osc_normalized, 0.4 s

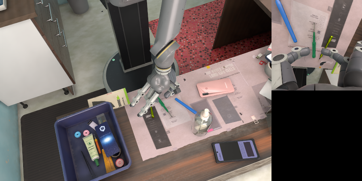R 560 -40 48, 17 -14 -98, 20 -96 17, 31, tips 0 -32 157, 30 122 159, 0 23 160, -30 125 157. Camera 998 -197 930, -51 7 -86, 31 95 -11

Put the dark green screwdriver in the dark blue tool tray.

[0.000, -0.005, -0.021, -0.006, 0.003, -0.001, 0.70, 0.000, 0.022, 0.001, 0.000, 0.000, 0.000, 0.000, -0.013, -0.003, 0.000, 0.000, 0.000]
